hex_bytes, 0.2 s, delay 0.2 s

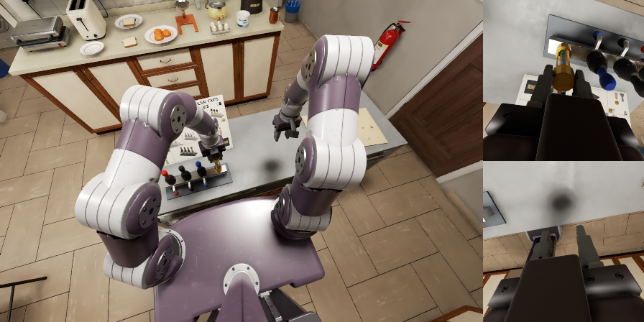R 173 637 453, -1 100 0, 96 1 28, 40. L -115 695 378, 0 100 0, -94 0 -34, 34. Base. Camera 1713, 0 89 46, 100 0 0

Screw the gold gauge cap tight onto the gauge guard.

80080080080080080092E800800800800800800722800800800
